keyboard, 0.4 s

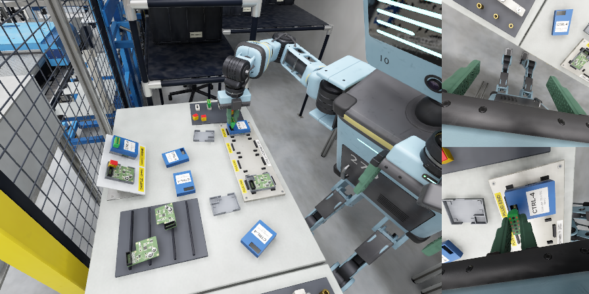R 62 542 700, 0 100 0, 98 0 21, 14. L 291 327 186, 0 100 0, -49 0 87, 110. Base. Camera 624, 2 70 71, 100 -3 0

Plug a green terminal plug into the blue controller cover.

R> f1 x7
